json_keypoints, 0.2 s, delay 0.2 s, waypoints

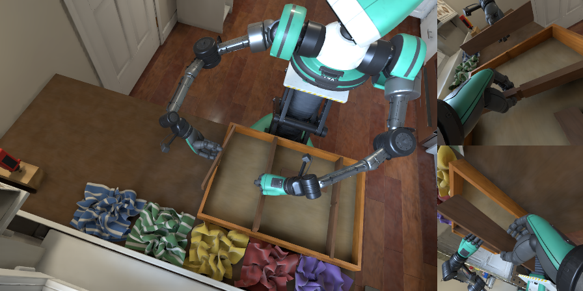R 497 -312 869, -1 100 0, 0 0 -100, 44, tips 14 14 124, 22 72 125, 4 73 125, -12 69 122, -27 68 109. L 528 -103 795, -16 -6 -99, -7 100 -5, 10, tips 15 -35 124, 24 -59 125, 6 -60 125, -10 -43 56, -22 -42 51. Base. Camera 943 -235 1764, -47 -8 -88, -30 95 7
{"right": {"points": [497.6, -432.2, 869.2, 496.6, -312.3, 901.3, 496.8, -312.2, 837.6], "thumb": [14.1, 13.8, 124.5], "index": [21.8, 72.5, 125.3], "middle": [4.2, 72.6, 125.1], "ring": [-12.0, 69.0, 121.9], "little": [-27.3, 68.0, 109.5]}, "left": {"points": [546.9, -96.3, 913.7, 526.9, -88.0, 794.7, 529.2, -118.1, 796.0], "thumb": [15.2, -34.5, 124.1], "index": [24.0, -59.1, 125.2], "middle": [5.6, -60.3, 125.0], "ring": [-10.1, -43.1, 56.0], "little": [-22.0, -42.0, 51.1]}, "base": [0.0, 0.0, 0.000]}

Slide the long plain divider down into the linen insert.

{"right": {"points": [496.7, -431.9, 869.1, 495.7, -311.9, 893.6, 495.9, -311.8, 845.0], "thumb": [16.5, 45.9, 117.4], "index": [20.3, 53.0, 119.6], "middle": [4.7, 62.5, 122.6], "ring": [-12.7, 65.9, 121.1], "little": [-27.3, 67.8, 109.5]}, "left": {"points": [546.1, -96.5, 908.0, 527.2, -92.6, 789.1, 528.7, -112.6, 790.0], "thumb": [20.2, -59.5, 114.1], "index": [21.2, -45.7, 120.1], "middle": [5.6, -48.3, 119.0], "ring": [-10.2, -43.3, 55.8], "little": [-21.4, -41.2, 50.7]}, "base": [-0.6, 0.0, 0.001]}
